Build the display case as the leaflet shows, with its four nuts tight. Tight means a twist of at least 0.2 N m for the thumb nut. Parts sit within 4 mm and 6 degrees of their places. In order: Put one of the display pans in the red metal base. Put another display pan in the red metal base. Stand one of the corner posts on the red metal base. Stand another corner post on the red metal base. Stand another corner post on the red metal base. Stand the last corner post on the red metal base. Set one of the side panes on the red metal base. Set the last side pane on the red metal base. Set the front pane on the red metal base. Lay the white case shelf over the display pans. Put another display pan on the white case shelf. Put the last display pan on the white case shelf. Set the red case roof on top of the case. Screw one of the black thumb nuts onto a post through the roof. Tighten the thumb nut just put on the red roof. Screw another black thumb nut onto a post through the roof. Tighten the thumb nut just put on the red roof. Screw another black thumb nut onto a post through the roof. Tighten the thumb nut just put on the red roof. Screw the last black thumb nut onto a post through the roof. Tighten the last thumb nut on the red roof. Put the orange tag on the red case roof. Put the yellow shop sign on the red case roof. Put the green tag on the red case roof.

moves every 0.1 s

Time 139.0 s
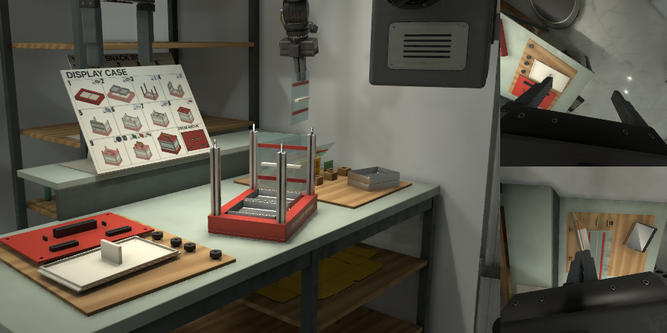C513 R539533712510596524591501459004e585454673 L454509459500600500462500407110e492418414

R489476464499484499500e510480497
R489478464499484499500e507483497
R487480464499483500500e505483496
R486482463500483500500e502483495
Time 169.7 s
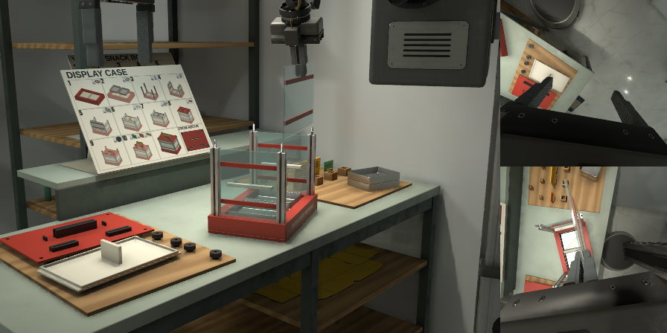C513 R529522594512594532593500464004e534416617 L454509459500600500462500407110e492418414

R499502500
R500502500
R500503500
R501503500
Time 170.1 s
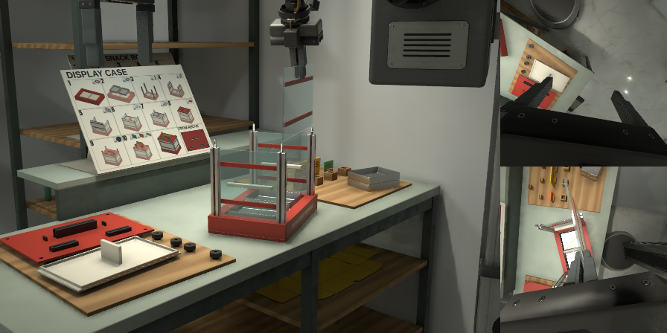C513 R528523594512594532593500464004e534417617 L454509459500600500462500407110e492418414

R500504501
R500504501
R500504500
R500504499
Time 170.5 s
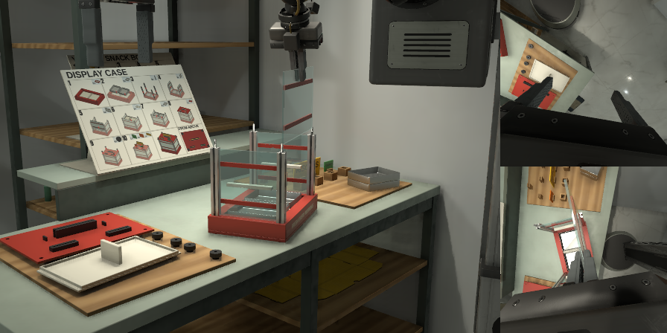C513 R528525594512594532593500464004e533419617 L454509459500600500462500407110e492418414

R501505499
R501505500
R501504500
R501503500
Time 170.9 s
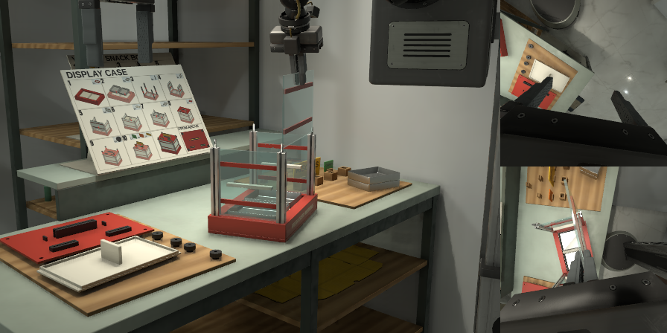C513 R528527594512594532593500464004e531421617 L454509459500600500462500407110e492418414

R501503500
hold
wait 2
R500500500
R499500499
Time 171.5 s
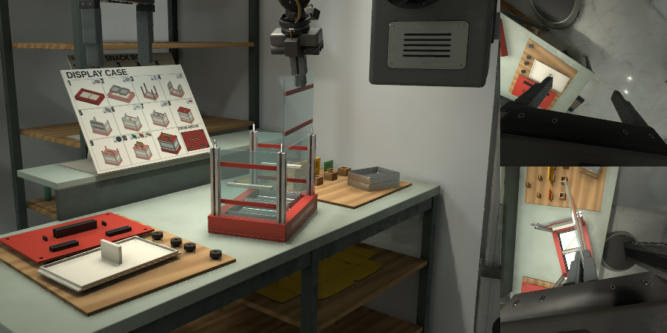C513 R529528594512594532593500464004e531421617 L454509459500600500462500407110e492418414

hold
R499500499
hold
hold
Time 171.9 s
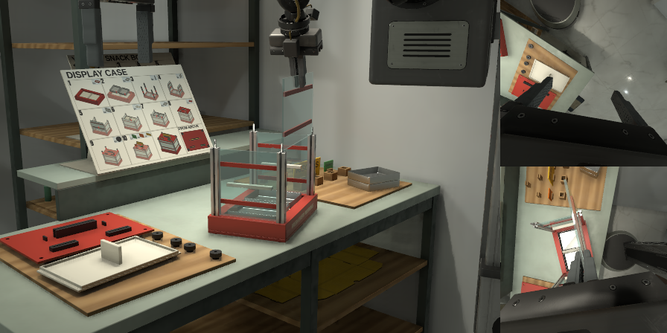C513 R528528594512594532593500464004e530422616 L454509459500600500462500407110e492418414

R500500500
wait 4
R501500500
R501501500
hold
R500502500
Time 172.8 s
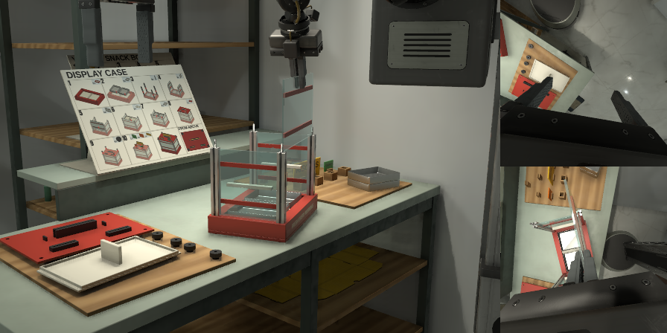C513 R528529594512594532593500464004e530422616 L454509459500600500462500407110e492418414

R500502500
R501502501
R501502501
R500502500
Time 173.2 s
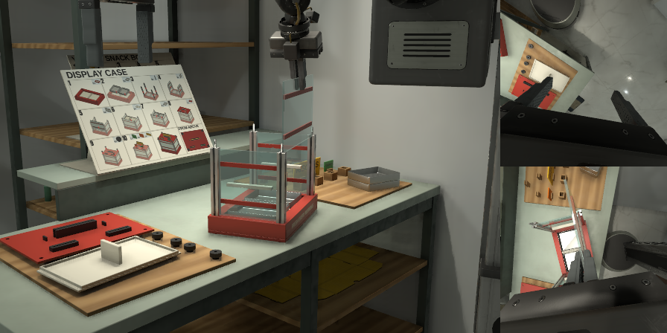C513 R528530594512594532593500464004e529423616 L454509459500600500462500407110e492418414

Re500499497
R500501500
R500501500
hold
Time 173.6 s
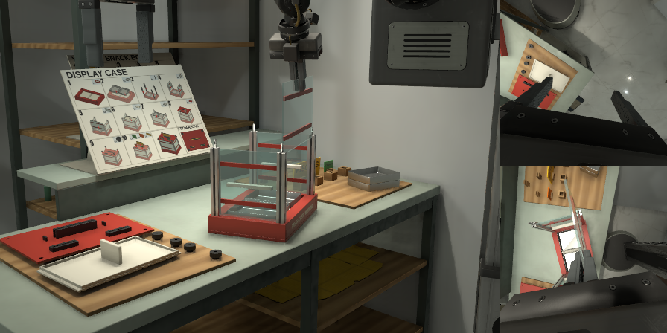C513 R528531594512594532593500464004e529423616 L454509459500600500462500407110e492418414

hold
hold
R500505499
R500511499
R500516500
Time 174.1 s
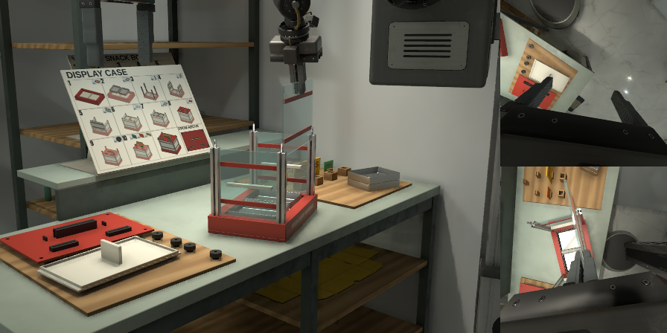C513 R528533594512594532593500464004e528425615 L454509459500600500462500407110e492418414

R500517500
R500517500
R501516499
R502516500
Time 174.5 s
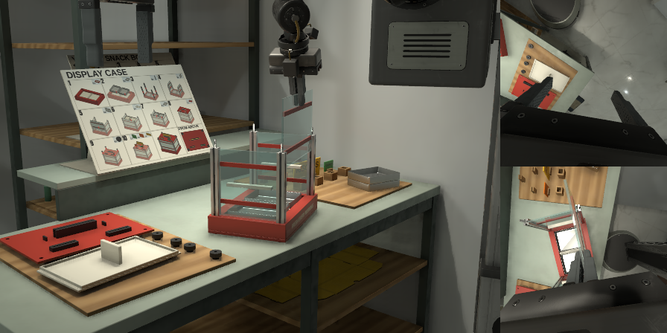C513 R528540594513594532593500464004e524432615 L454509459500600500462500407110e492418414

R502516500
R501515500
R500515500
R500516500e493513496
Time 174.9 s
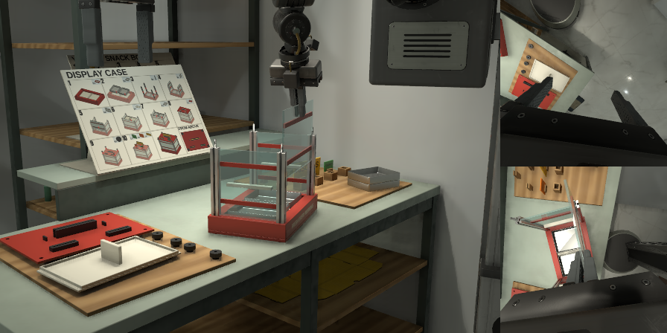C513 R528546594512594532593500464004e521438615 L454509459500600500462500407110e492418414

R500516500
R500516500
R500516501
R500517501
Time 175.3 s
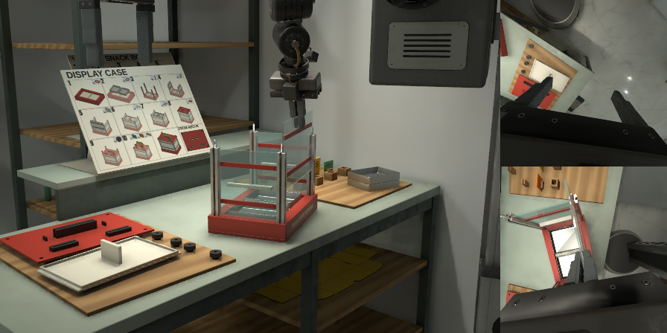C513 R528553594512594532593500464004e518444614 L454509459500600500462500407110e492418414

R500517501
R500517500
R500516500
R500517500
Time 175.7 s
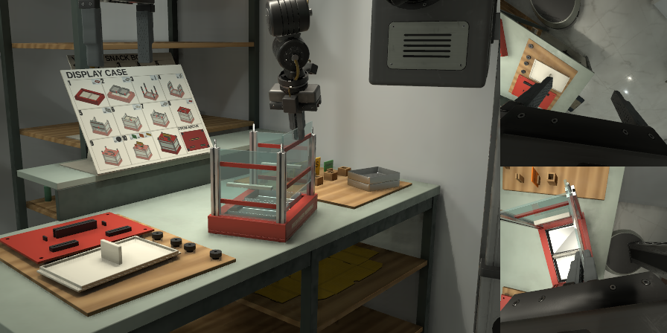C513 R528560594512594532593500464004e516451614 L454509459500600500462500407110e492418414

R499517500
R500516500
R500514500
R501510500
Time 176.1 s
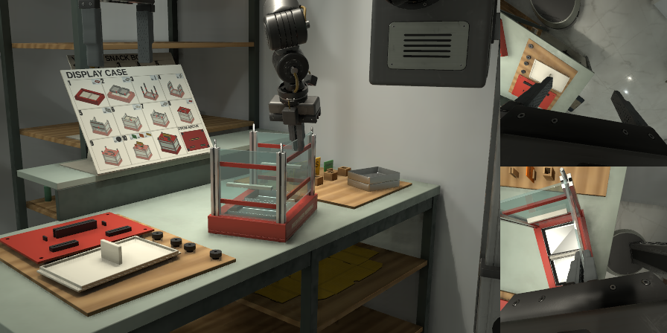C513 R528567594512594532593500464004e514457613 L454509459500600500462500407110e492418414

R500507500
R500505499
R500504499
R501503499
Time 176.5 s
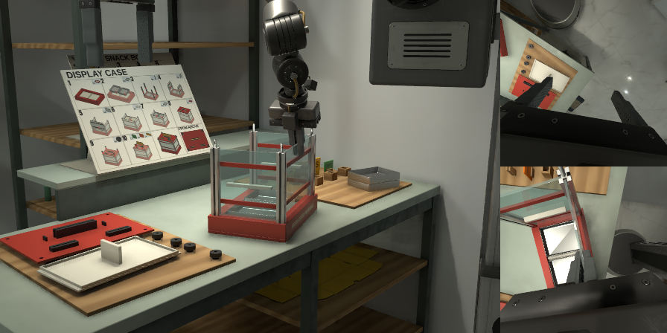C513 R528569594512594532593500464004e514460613 L454509459500600500462500407110e492418414

R501504500
hold
hold
R500502500e499499496
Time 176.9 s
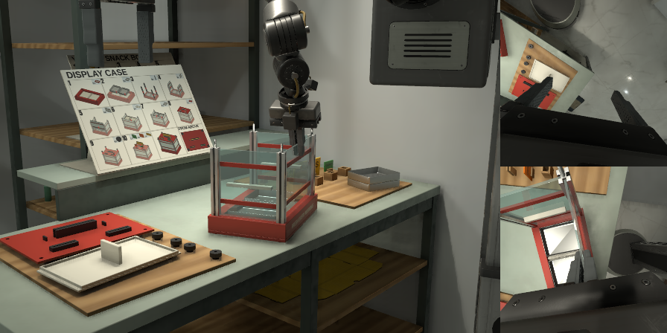C513 R528569594512594532593500464004e514460613 L454509459500600500462500407110e492418414

R500501500500500500526
hold
hold
hold
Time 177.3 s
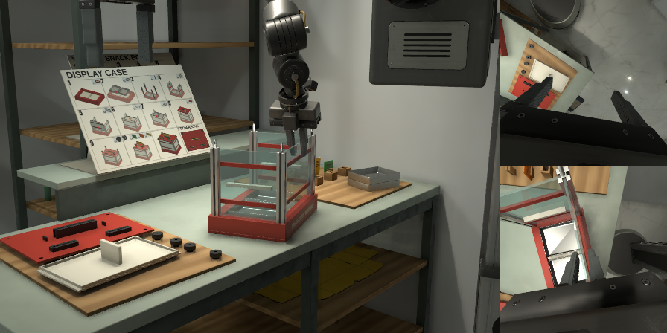C513 R528569594512594532593500464025e514459612 L454509459500600500462500407110e492418414

hold
hold
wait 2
R500494498
R499488496
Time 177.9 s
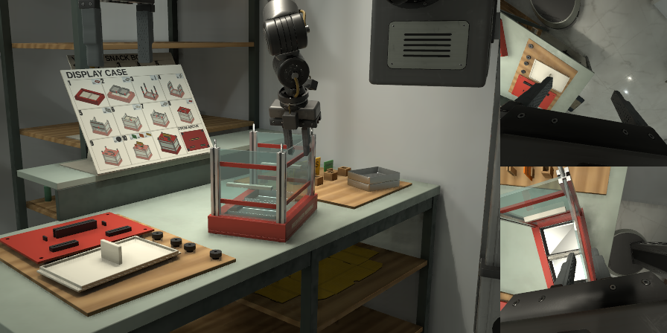C513 R528568593512594532593500464030e514459612 L454509459500600500462500407110e492418414

R498480493
R498476491
R498473490
R497473491
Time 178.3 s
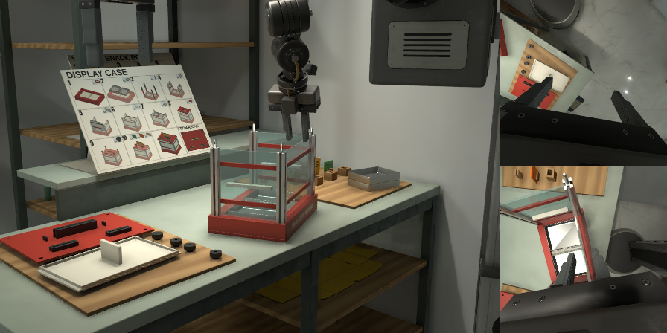C513 R527558590512594532593500464030e515451610 L454509459500600500462500407110e492418414

R498476493
R498480497499499500500
R499485504499498500500
R501489510499497500500
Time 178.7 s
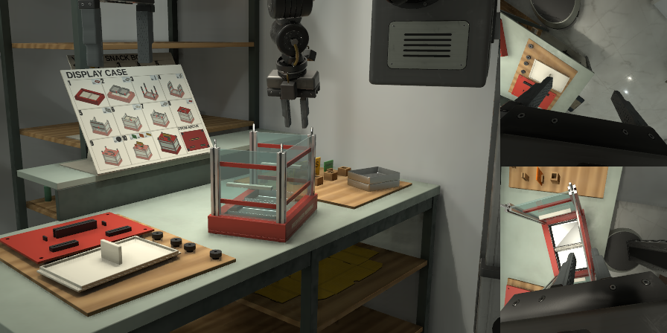C513 R526551589511594532594500466030e517443611 L454509459500600500462500407110e492418414

R502492517498496500500
R504495523497495500500e514491526
R505498530497495500500
R506500536497494500500
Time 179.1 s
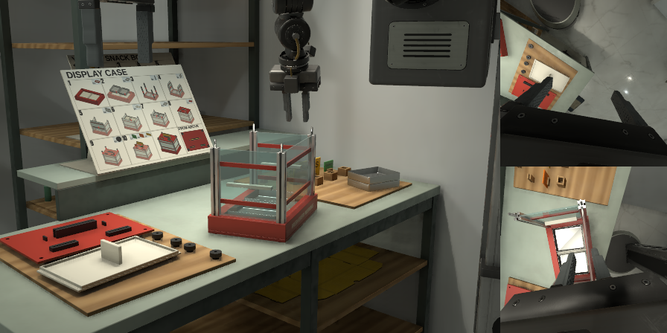C513 R528549599509595529596499472030e522440620 L454509459500600500462500407110e492418414

R507500539496493501500
R508501542496492501500
R509501541496492501500e537510554
R509501541497492500500e541514553
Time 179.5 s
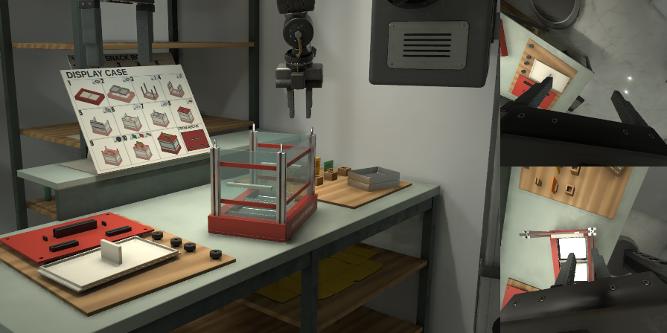C513 R531549615505597524598499483030e535441640 L454509459500600500462500407110e492418414

R508502540496493501500e544512549
R507503541496493501500e547508543
R506502541496492501500e550507539
R507502542497492501500e553510536
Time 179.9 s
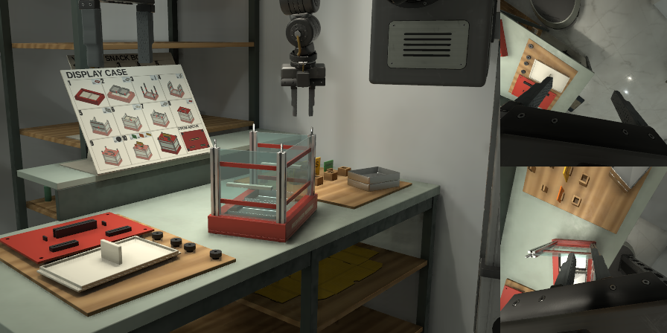C513 R534550631502598519600499493030e553445658 L454509459500600500462500407110e492418414

R507502540497492501500e554517534
R509504538496492500500e553521530
R511510535496492500500e547521523
R512516532497492500503e542520518
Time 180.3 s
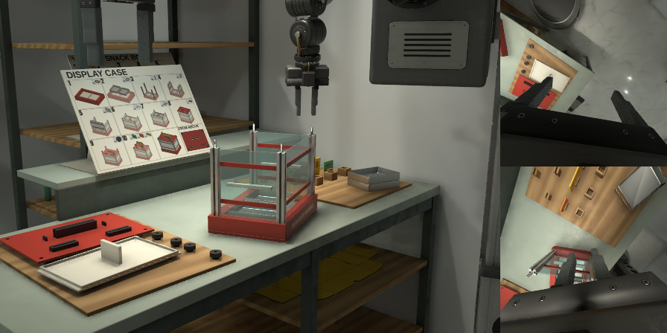C513 R537553646500599514600499504030e574452670 L454509459500600500462500407110e492418414

R514523528497491500500e539528516
R516527525497491500500e537531513
R518530523497491500495e536532511
R520533521497491499493e533530508
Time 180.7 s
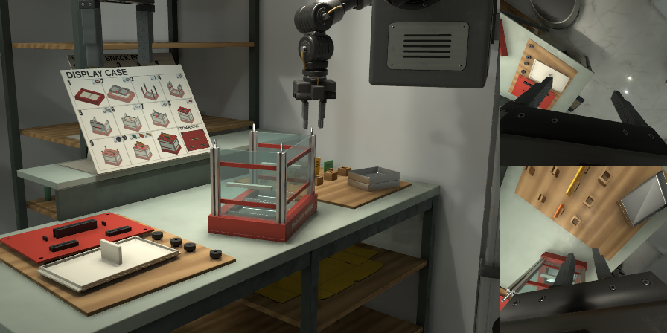C513 R543562655499600509599499515033e589464675 L454509459500600500462500407110e492418414

R519531520497491500500e530528505
R518531519497491500500e526523503
R517530519497491500500e522518502 Le500500500
R518532518497491499500e519518500
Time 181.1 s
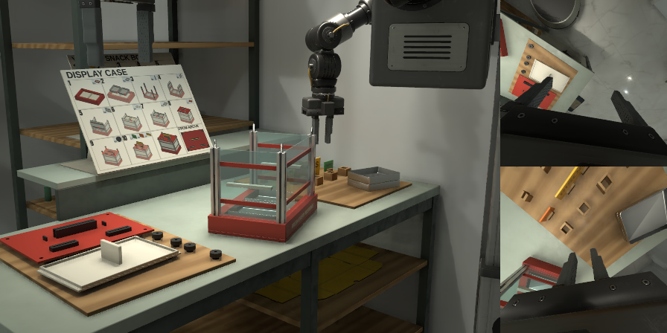C513 R551577664500600504596499529026e599473677 L454509459500600500462500407110e493418414

R520530517497492499500e519517500
R521527516497492500503
R522521513498493500500
R524515509499493500497
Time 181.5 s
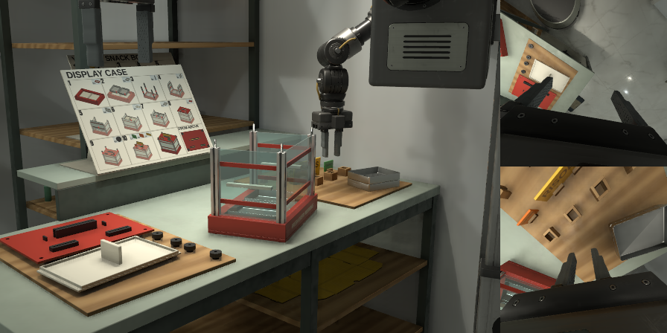C513 R558586669500600501593500538029e606479677 L454509459500600500462500407110e492418414

R524511505500494500500
R522508503500495500500
R520506501500496500500
R519505501500496500500
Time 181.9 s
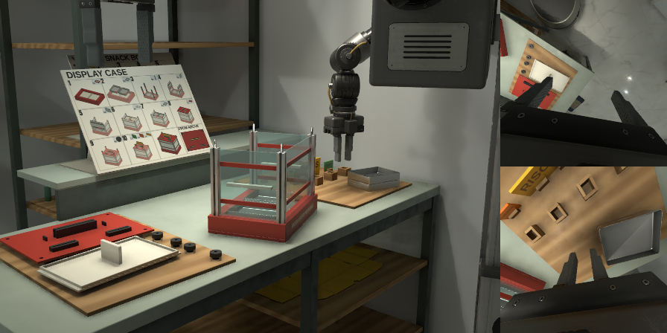C513 R568590671500600500589500545025e613480676 L454509459500600500462500407110e492418414

R519504501500496500500
R518504502500497500500
R518504501500497500500
R518504501500497500500
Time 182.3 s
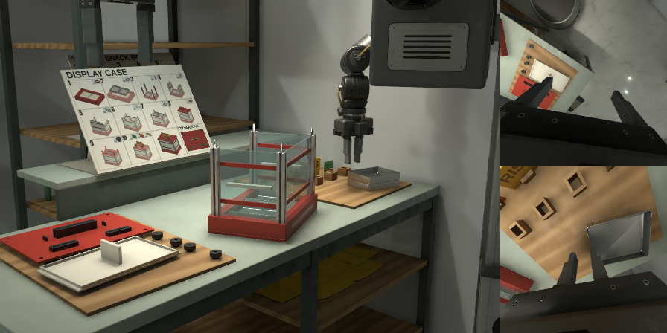C513 R575592671500600500587500549025e619480675 L454509459500600500462500407110e492418414

R515504501500497500500
R511504501
hold
R502501500
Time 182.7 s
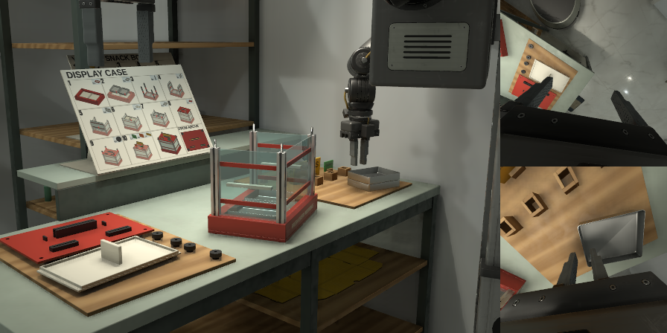C513 R579593672500600500586500551025e623480674 L454509459500600500462500407110e492418414

hold
hold
R499499499500499500500
R498499499 L500500501 B500500497
R497500500 L499500503 B500500494
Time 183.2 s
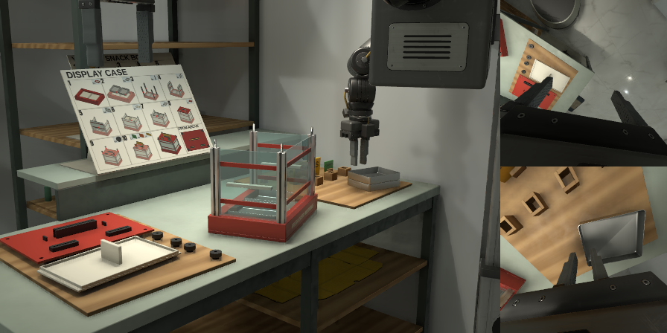C513 R579593671500600500586500551025e623480674 L454509460500600500462500408110e492418414

R496500500 L498500505500501500500 B500500491
R493500500500499500500 L498500506 B500500489
R490500499500498500500 L498500507500502500500 B500500487
R487500499500497500500 L498500506 B500500484
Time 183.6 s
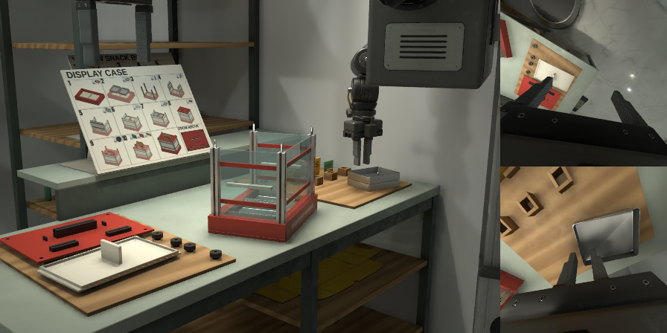C513 R582593672500600500587500550025e626480674 L451509467500600500457500410110e488418419

R485500498500497500500 L498500506 B500500482
R483500498500497500500 L498500506500501500500 B500500480
R480500498500496500500 L498499505 B500500479
R478500498500496500500 L499499504500501500500 B500500478
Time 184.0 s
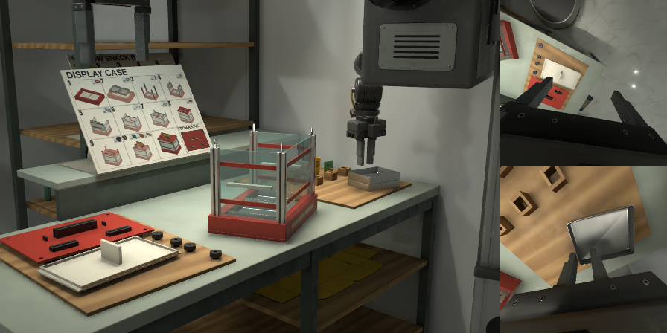C513 R584593672500600500587499549025e629481673 L448509477500600500451500413110e482417428

R475500498500495500500 L499500503 B500500478
R474500498500495500500 L499500502 B500500477
R473500498500495500500 L499500502 B500500477
R474500498500496500500 B500500477
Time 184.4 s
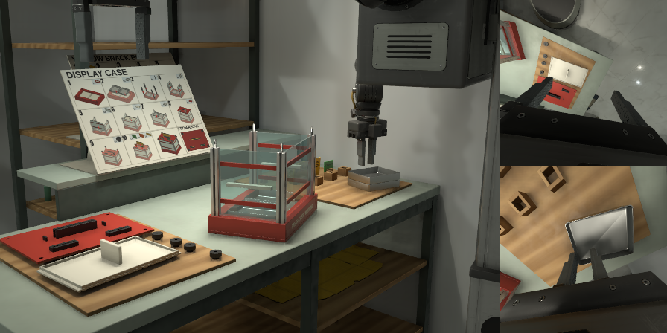C513 R585593672500600500588499548025e630482673 L445509489500600500444500417110e476417437

R473500497500495500500 L501500500 B500500478
R473500497500495500500 B500500479
R474499497500495500500 L501500497 B500500481
R475499498500496500500 L500500496 B500500482
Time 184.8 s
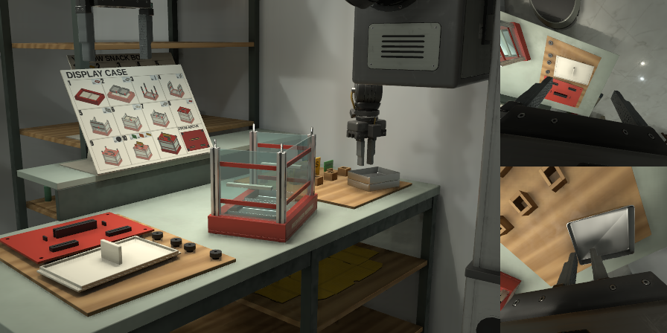C513 R584593672501600500587499549025e630483672 L444509498500600500439500421110e471417445

R476499498500496501500 L500500496 B500500484
R479500498500496501500 L500500496500499500500 B500500486
R481500498500496500500 L501500495 B500500488
R483500499500497500500 L501500494500499500500 B500500491
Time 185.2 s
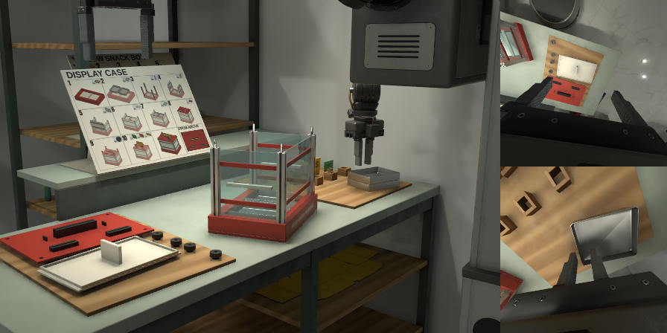C513 R582593672500600500587500550025e630484671 L444509502500600500437500423110e468417449

R485500499500497500500 L501500493500499500500 B500500495
R488500498 L501500492500498500500 B500500497
R491499498 L501500491
R494499499500499500500 L500500493
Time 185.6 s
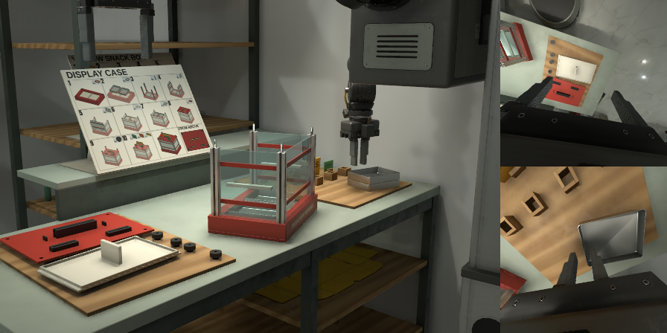C513 R579593671500600500586500551025e627485671 L444509501500600500437500422110e468418447

R496500500 L500500495500499500500
hold
R499500500 L501500499
hold
hold
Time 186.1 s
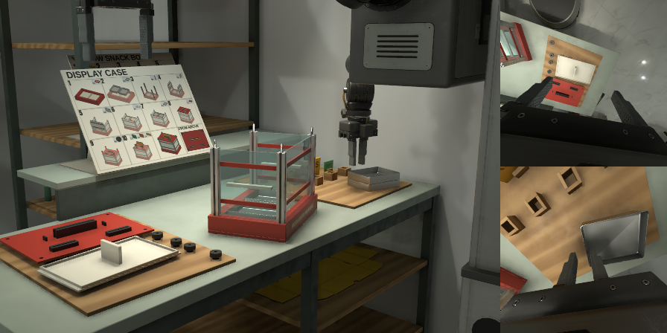C513 R578593671500600500586500552025e626485671 L444509500500600500438500421110e468418446

L500499499
R500500500
hold
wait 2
L499500497
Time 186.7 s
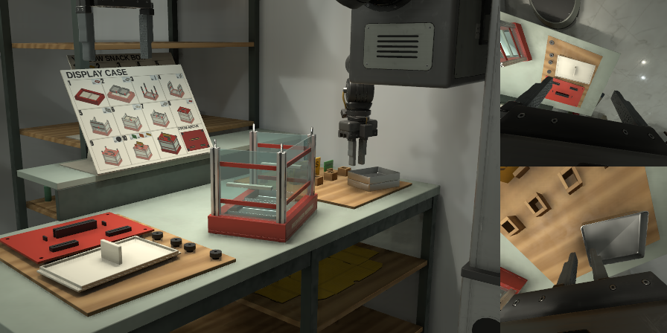C513 R578593671500600500586500552025e625485671 L444509499500600500438500421110e469418446

L496499493501501500500
L494499488502501501500
L492499483502502501500e506502483
L490500478503503502500e508503480
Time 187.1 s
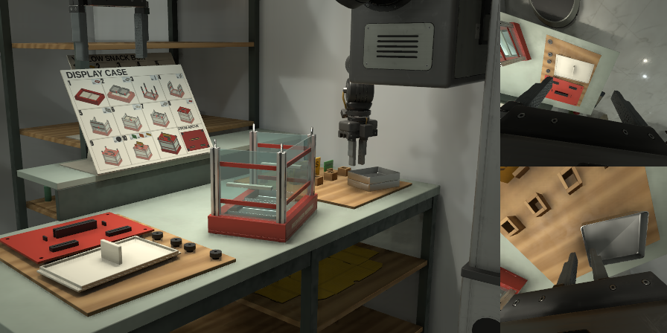C513 R578593671500600500586500552025e625485671 L442509495499600502437501422110e470419441

L488501475503503502500e509505476
L488503471504504501500e509509472
L489506468504505501500e510512469
L489509465505506501500e512516466
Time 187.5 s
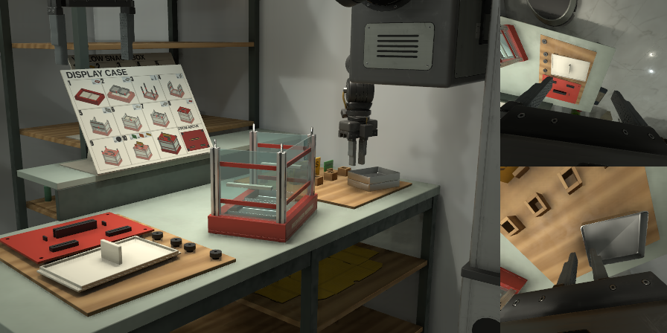C513 R578593671500600500586500552025e625484671 L437510485498600507433504426110e473422430

L491514464506507502500e512521464
L493518464506509502500e512525463
L496523466507510501500e511530465
L498530470507512501500
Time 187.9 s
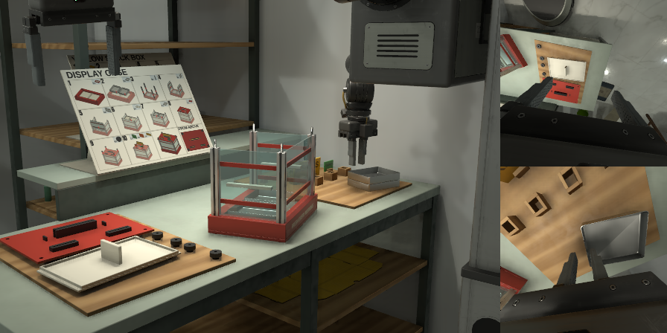C513 R578593671500600500586500552025e625485671 L434517470497599517424509435110e478432416

L501536476508514501500
L503541483508517501500e505544474
L506546491509520501500e502548480
L509549500509522502500e498551486
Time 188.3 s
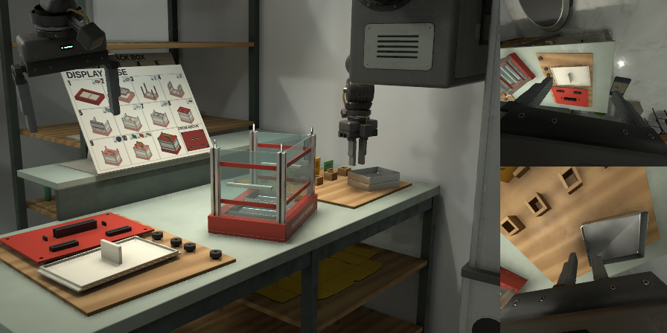C513 R578593671500600500586500552025e625485671 L435532463502596529412515455110e480450405

L511551511509525502500e494553492
L512552521509528503500e489553500
L514552529510530504500
L515548537510533506500e483549512
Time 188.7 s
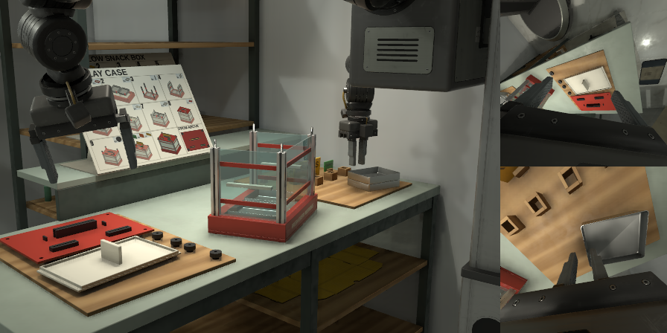C513 R578593671500600500586500552025e626485671 L440553470511591539401515493110e477471404

L516544543509535507500e479545521
L515539549509537508500e475539530
L515537552508540510500e472534536
L514531553508541512500e471526541
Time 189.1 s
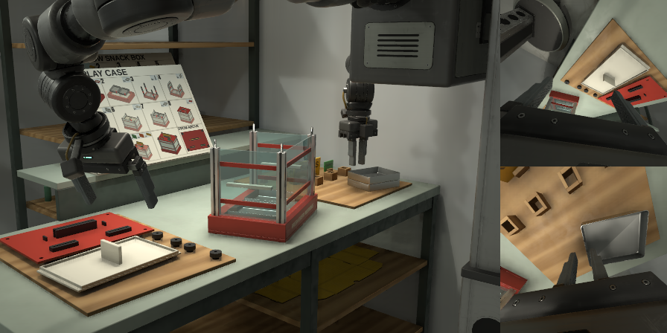C513 R578593671500600500586500552025e625485671 L446569488522588542409503542110e468487415

L511525549506541512500e472518543
L508519545505540513500e473510545
L505514540504540514500e474503546
L502509536503540515500e476495547
